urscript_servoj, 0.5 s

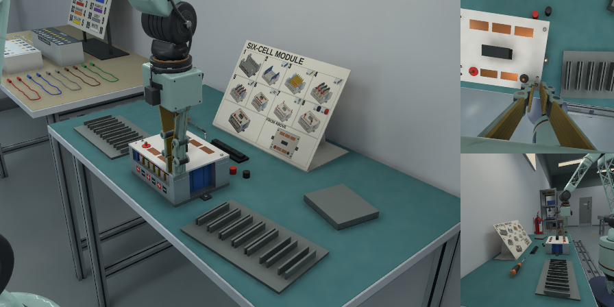R joints 72 15 129 2 36 14, 195 -497 115, 2 0 -100, -100 -4 -2, 15. Torso joints 10. Camera -681 5 668, 71 -54 -46, -60 -80 0
servoj([1.2623, 0.2551, 2.2520, 0.0289, 0.6331, 0.2498])
rq_move(234)
set_torso([0.010])

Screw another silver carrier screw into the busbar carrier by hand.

servoj([1.2299, 0.2765, 2.2192, -0.0005, 0.6491, 0.3123])
rq_move(218)
